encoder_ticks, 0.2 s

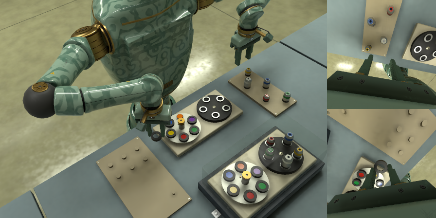R joints 115 51 -112 132 -116 91 -85, 372 -200 949, 0 -1 -100, -69 -72 0, 34. L joints 119 70 -106 144 129 -104 105, 316 261 985, -1 0 -100, 0 -100 0, 47. Torso joints 295. Camera 936 -494 1764, -58 34 -74, 58 81 -8
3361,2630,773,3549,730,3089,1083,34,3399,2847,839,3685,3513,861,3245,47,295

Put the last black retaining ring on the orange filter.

3342,2542,808,3563,735,3086,1143,28,3398,2848,839,3685,3513,862,3244,47,295
